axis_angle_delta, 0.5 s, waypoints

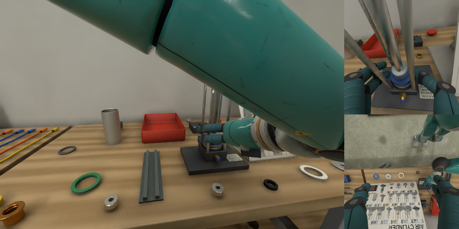R 306 -393 362, 2 0 -100, 0 100 0, 126, tips 0 -75 146, 12 74 147, -12 74 147. L 504 -177 75, 87 13 -48, 3 -98 -22, 49, tips 0 31 146, 12 -39 146, -12 -32 149. Base. Head -9 17. Camera 201 -14 240, 94 -14 -30, -15 -99 0

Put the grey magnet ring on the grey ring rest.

right position: 0.0 0.0 0.0
left position: -2.4 -0.4 1.2; gripper: 7.7; thumb: 0.0 1.5 0.0; index: 0.0 -0.9 0.0; middle: 0.0 -1.4 -0.2
base: 0.0 0.0 0.0
head: -0.1 0.0
